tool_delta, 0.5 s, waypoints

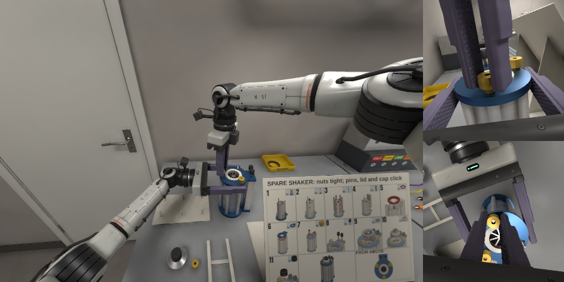R 37 338 397, 0 100 0, 47 0 88, 20. L 102 373 396, 100 0 0, 0 0 -100, 100. Base. Camera 537, 0 48 88, 100 0 0

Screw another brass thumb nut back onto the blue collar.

R500501502500500523513 L500499499500500499490 B500500500
